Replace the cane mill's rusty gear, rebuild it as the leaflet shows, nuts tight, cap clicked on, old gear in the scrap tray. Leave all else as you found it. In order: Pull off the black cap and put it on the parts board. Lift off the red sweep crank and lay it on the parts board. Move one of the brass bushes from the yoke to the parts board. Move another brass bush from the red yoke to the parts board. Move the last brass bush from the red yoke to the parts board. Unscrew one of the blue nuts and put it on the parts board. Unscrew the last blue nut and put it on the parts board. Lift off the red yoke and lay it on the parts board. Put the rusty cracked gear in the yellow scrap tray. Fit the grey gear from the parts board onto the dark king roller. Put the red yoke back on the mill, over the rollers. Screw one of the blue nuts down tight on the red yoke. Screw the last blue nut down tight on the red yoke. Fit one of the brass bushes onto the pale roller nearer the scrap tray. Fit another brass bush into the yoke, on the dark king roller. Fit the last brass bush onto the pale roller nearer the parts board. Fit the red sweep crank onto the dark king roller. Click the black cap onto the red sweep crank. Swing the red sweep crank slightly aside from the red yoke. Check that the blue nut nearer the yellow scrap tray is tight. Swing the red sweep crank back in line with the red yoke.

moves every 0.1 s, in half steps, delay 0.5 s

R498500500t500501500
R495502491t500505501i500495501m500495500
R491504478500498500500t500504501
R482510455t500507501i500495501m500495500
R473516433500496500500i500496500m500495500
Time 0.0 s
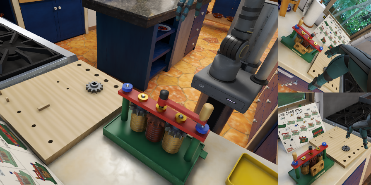C537 R543537399499600501433499426081t513490603i518589604m503589605e621515459

R466522414500494500500t500509501i500495501m500498500
R463524406500494500500t501529500i499481501m500490500
R463524404500494500500t500507501i500496501m500497500
R463522408498494500500t500493499i500504499m500499500
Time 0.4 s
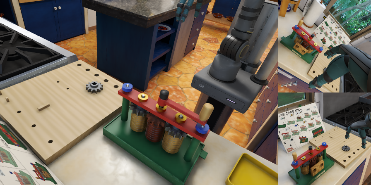C537 R542537397499600501433499426079t513494604i518584605m503585605e620515458

R467520420m500503500
R474516440498496502500
R485510461
Rm500501500
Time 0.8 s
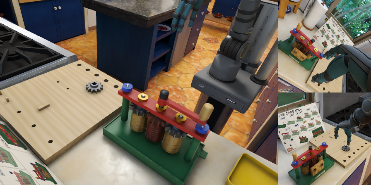C537 R537541383499600501435500424051t513512606i517572607m503578605e612516451

hold
R498498500500500500500
hold
hold
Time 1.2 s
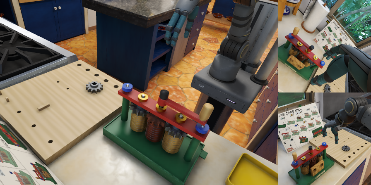C537 R532544369499600501438500422068t513499605i518580606m503580605e602521441

R498502498
R494508485500498500500t500505500i500495500m500494500
R487514466t500507500i500493500
R476526440500494500500t500515501i500491501
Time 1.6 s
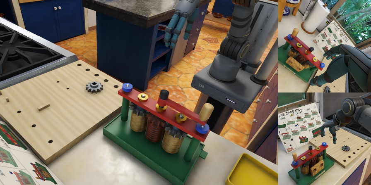C537 R531544368498600500438499422069t513499605i518580606m503581605e600522440

R471534423500494500500t500501500i500499500
R474532430500494500500t500502500i500497500m500495500
R480524445t500499499i500499499
R484516459498496500500i500498500
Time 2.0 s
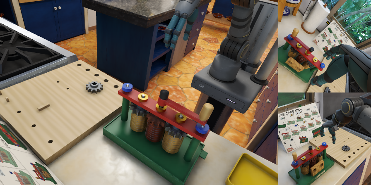C537 R531545366499600501438500421064t513501605i518578606m503578605e600522439

R485514463t501518498i500489499m500493499
R485516465t503539489i500474495m500486497e453590445
R489514476500498500500t500497500i500501500m500501500e459594450
R496510487e472566468
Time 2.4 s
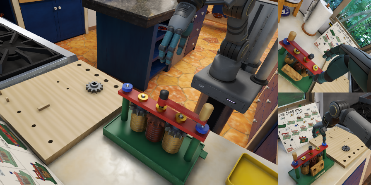C537 R526550354499600501441500419053t513507605i518573606m504573605e592530430

Re490528488
Re498506498
Re500502500
R498500502e502500500
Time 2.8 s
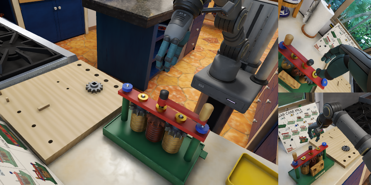C537 R524553348499600500442500418015t514531601i518555604m504562604e585541421

Re502500500
Re502500502
hold
hold
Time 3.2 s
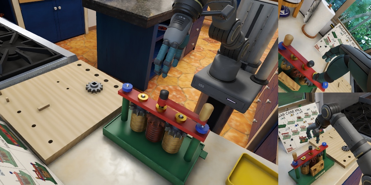C537 R524554347499600501443500418049t513509604i518570606m503570605e581549417

hold
hold
hold
hold
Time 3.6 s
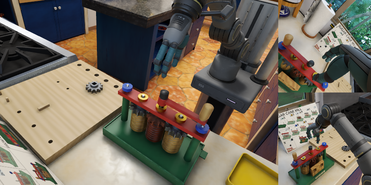C537 R524554347499600501443500418049t513508604i518570606m503570605e582549417

R500498502e502496502
Re502496502
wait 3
B501500500
R502498502 B502499500
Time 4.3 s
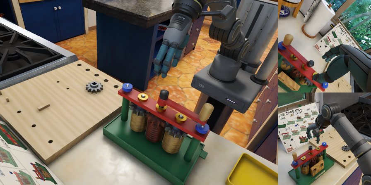C537 R524554347499600501443500418049t513508604i518570606m503570605e582549417

R504498503 B503499500
R504500503
hold
hold
hold
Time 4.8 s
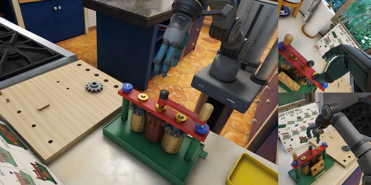C537 R524554347499600501443500418049t513508604i518570606m503570605e582549417

hold
R500498502
R501498504
hold
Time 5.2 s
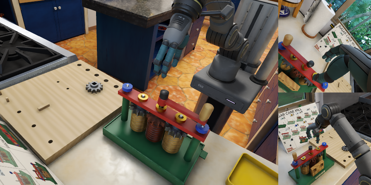C537 R524554347499600501443500418049t513508604i518570606m503570605e580553415

R500500502
hold
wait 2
R502498502 B501500500
B502499500
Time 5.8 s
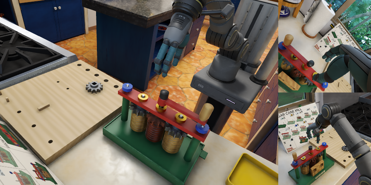C537 R524554347499600501443500418049t513508604i518570606m503570605e579554415

hold
hold
R500498502500500500500
hold
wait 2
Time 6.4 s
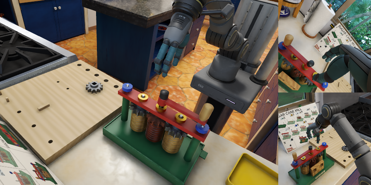C537 R524554347499600501443500418049t513508604i518570606m503570605e579554415

hold
R500496500
R498492500
R500486502
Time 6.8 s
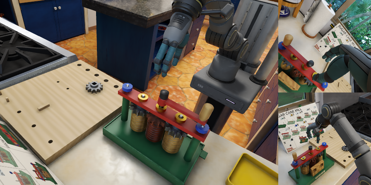C537 R524554347499600501443500418049t513508604i518570606m503570605e579553415

R501484506500498500500e521442525
R504486511e528434532
R508488515e537424540
R513492522e542428545
R519496525e544432547
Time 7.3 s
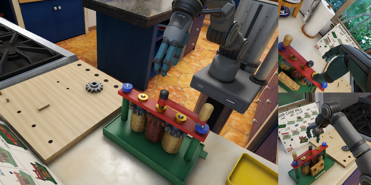C537 R524553347499600501443500418049t513508604i518570606m503570605e580551416

R520502529e542442546
R520506527e537454540
R517506523e530468531
R510504514500500500500e519482519
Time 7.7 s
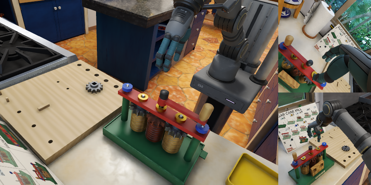C537 R525551349499600501444500417049t513508604i518570606m503570605e584540421

Re509492509
R500500502
hold
hold
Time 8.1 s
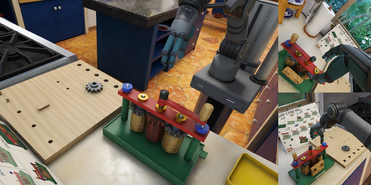C537 R528551353499600501444500417049t513508604i518570606m503570605e591529429

R500500502
R502500502
R504500503 B502499500
R508500503 B504498500
R507500505 B505498500
R511498508 B506498500
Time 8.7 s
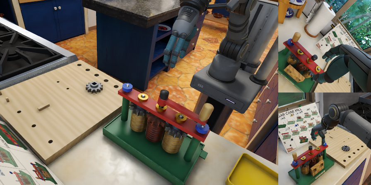C537 R529552354499600501444500417049t513508604i518570606m503570605e593527431

R517498509 B507497500
R519500509 B509496500
R521500511 B510495500
R523500511 B511495500
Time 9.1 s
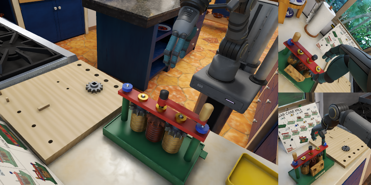C537 R529552354499600501443500417049t513508604i518570606m503570605e593526431

R527500512 B512495500
R529498512 B513495500
R529500512 B514494500
R530500515 B514494500
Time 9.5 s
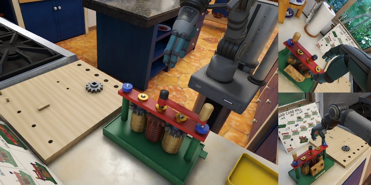C537 R529552355499600501443500418049t513508604i518570606m503570605e593524432

R532500517 B515493500
R534498517 B515493500
R536498517 B516493500
R536500517 B516493500
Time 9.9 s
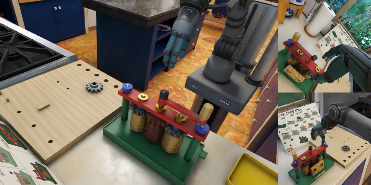C537 R529552354499600501444500417049t513508604i518570606m503570605e593521434

R536500517 B517493500
R534500517500500500500 B516493500
R536498517 B516493500
R536498517 B516493500
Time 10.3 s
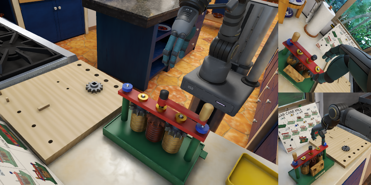C537 R529552354499600501443500418049t513508604i518570606m503570605e591518435

R536500517 B516494499
R532500515 B515494499
R532500515 B515494500
R530498515 B514494500
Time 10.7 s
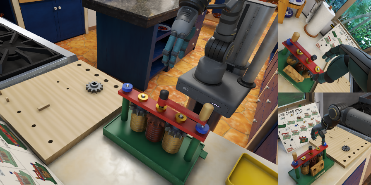C537 R529552354498600500444499417049t513508604i518570606m503570605e590516437

R528500514 B513494500
R529500512 B512494500
R526500514 B512495500
R523500511 B511496500
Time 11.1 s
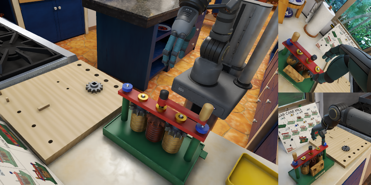C537 R529552354498600500443499418049t513508604i518570606m503570605e588515439

R519498509 B509496500
R517500509 B508496500
R515498508 B506497500
R511500506 B505498500
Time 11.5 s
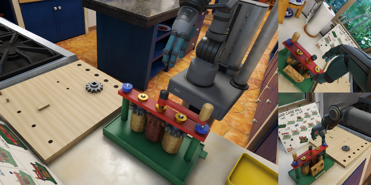C537 R529552354498600500443499418049t513508604i518570606m503570605e586515441

R510500503 B504499500
B503499500
R502500500
hold
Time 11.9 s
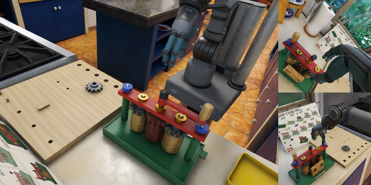C537 R529551355498600500443499418049t513508604i518570606m503570605e585515442

hold
hold
hold
R495504491
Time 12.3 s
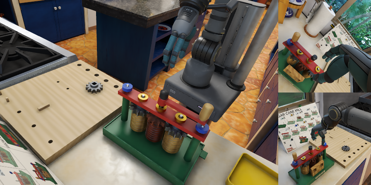C537 R529552354498600501443500418049t513508604i518570606m503570605e584515442

R491510480
R483518461500502500500
R477526448500504500500
R476538444
R477546450500504500500
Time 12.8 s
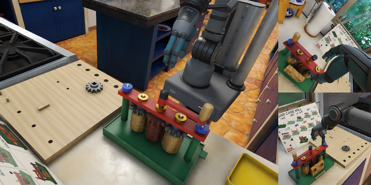C537 R529552354498600501443500418049t513508604i518570606m503570605e584515442

R481556463
R487562478
R493556491
R496542497
